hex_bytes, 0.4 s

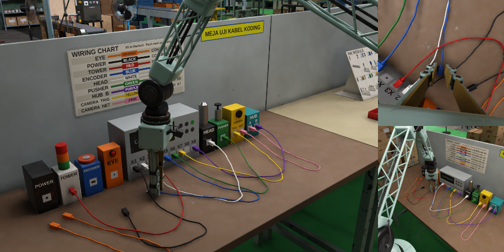R -121 660 1108, -5 100 1, -21 0 -98, 27. Base. Camera 1540, -1 37 93, 100 2 0

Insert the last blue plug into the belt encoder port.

800803807800800800FFF800800800
